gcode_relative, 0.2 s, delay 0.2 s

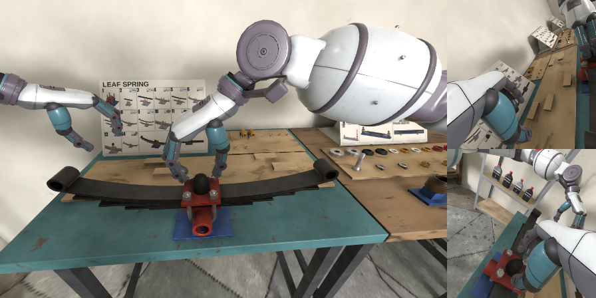R 573 25 151, 0 0 -100, -1 100 0, 52, tips 21 22 153, 34 94 154, 9 95 154. L 718 298 170, 17 -20 -97, -63 73 -26, 57, tips 21 -19 153, 30 -97 155, 6 -96 155. Base. Head -4 31. Camera 272 -6 386, 85 -6 -52, -7 -100 0

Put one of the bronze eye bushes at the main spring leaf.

T1 G91 G1 X0.9 Y0.0 Z8.9 A0.0 B0.0 C0.0 S52.0
T2 G91 G1 X0.0 Y0.0 Z0.0 A0.0 B0.0 C0.0 S56.7
